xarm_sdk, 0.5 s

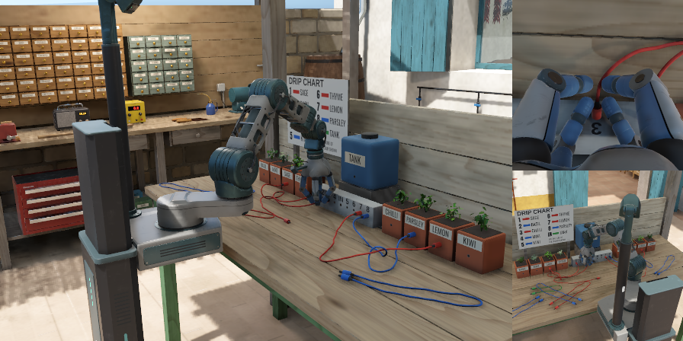R 619 83 892, 7 0 -100, 67 74 5, 24, tips 0 -21 158, 21 0 157, 0 21 158, -21 0 157. Base. Camera -435 -1427 1466, 45 86 -24, 88 -48 -3
arm.set_servo_cartesian([619.5, 82.5, 892.1, 177.2, 2.9, 137.9])
arm.set_gripper_position(125)
arm.move_thumb(0.0, -21.4, 157.6)
arm.move_index(20.8, 0.0, 157.3)
arm.move_middle(0.0, 21.1, 157.6)
arm.move_ring(-20.9, 0.0, 157.5)
base.move(0.0, 0.0, 0.0)

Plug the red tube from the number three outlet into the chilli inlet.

arm.set_servo_cartesian([601.0, 81.6, 914.4, 177.2, 2.9, 134.4])
arm.set_gripper_position(123)
arm.move_thumb(0.0, -21.2, 157.9)
arm.move_index(21.1, 0.0, 157.3)
arm.move_middle(0.0, 21.3, 157.7)
arm.move_ring(-21.1, 0.0, 157.6)
base.move(-0.1, 0.0, 0.0)
